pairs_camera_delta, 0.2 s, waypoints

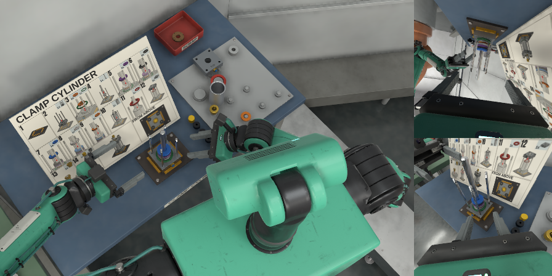R -38 23 1484, -83 13 54, 13 -90 42, 47. L -217 61 1397, 72 -50 49, -67 -68 29, 110. Base. Camera 1436, 4 -42 -91

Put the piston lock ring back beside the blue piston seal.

R: position x=+21 y=-14 z=+9 rotation rx=-0.2 ry=+1.7 rz=+3.4 | L: position x=+0 y=+0 z=+0 | base forward=+0 left=+0 turn_left=+0.0
